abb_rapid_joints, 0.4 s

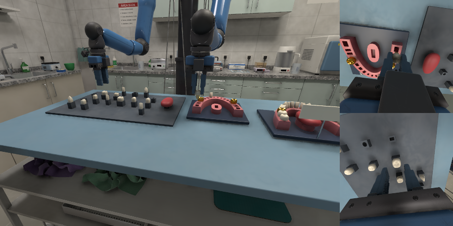R joints 16 11 97 0 -108 -107, 480 -334 996, 0 0 -100, -100 0 0, 38. L joints -9 24 79 0 -103 5, 576 137 1003, 0 0 -100, -7 -100 0, 20. Torso joints 842. Base. Camera 1162 164 1151, -90 -21 -38, -23 97 0
T_ROB_R: MoveAbsJ [16.5,10.8,97.1,0.0,-108.1,-106.7], vmax, fine, tool0;
T_ROB_R: g_MoveTo 37.6;
T_ROB_L: MoveAbsJ [-9.0,24.4,78.6,-0.1,-103.0,4.8], vmax, fine, tool0;
T_ROB_L: g_MoveTo 19.9;
Set_torso [842.2];
Set_base [0.0,0.0,0.0];

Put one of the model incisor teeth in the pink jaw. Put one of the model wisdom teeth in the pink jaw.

T_ROB_L: MoveAbsJ [-9.1,24.1,74.1,-0.1,-98.1,4.9], vmax, fine, tool0;
T_ROB_L: g_MoveTo 0.0;
Set_base [-0.1,-0.1,0.0];
